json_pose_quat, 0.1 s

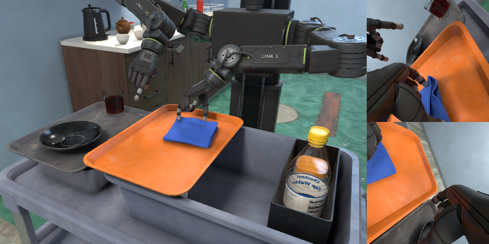R 549 -169 1005, 11 -29 -95, 94 35 0, 60, tips 12 -10 103, 12 89 104, 5 36 62, -8 33 56, -18 33 50. L 499 -29 930, 31 7 -95, -40 92 -6, 42, tips 13 -2 104, 13 -76 105, 5 -37 62, -8 -34 55, -18 -33 50. Camera 1193 320 1291, -79 -43 -43, -48 88 0
{"right": {"position": [0.549, -0.169, 1.005], "rotation": [0.129, 0.565, 0.810, -0.088], "gripper": 0.060, "thumb": [0.012, -0.010, 0.103], "index": [0.012, 0.089, 0.104], "middle": [0.005, 0.036, 0.062], "ring": [-0.008, 0.033, 0.056], "little": [-0.018, 0.033, 0.050]}, "left": {"position": [0.499, -0.029, 0.930], "rotation": [0.160, -0.205, 0.966, 0.004], "gripper": 0.042, "thumb": [0.013, -0.002, 0.104], "index": [0.013, -0.076, 0.105], "middle": [0.005, -0.037, 0.062], "ring": [-0.008, -0.034, 0.055], "little": [-0.018, -0.033, 0.050]}}

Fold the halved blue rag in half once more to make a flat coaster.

{"right": {"ring": [-0.008, 0.034, 0.056], "little": [-0.018, 0.033, 0.049]}, "left": {"position": [0.499, -0.029, 0.923], "index": [0.013, -0.077, 0.105], "little": [-0.017, -0.033, 0.050]}}
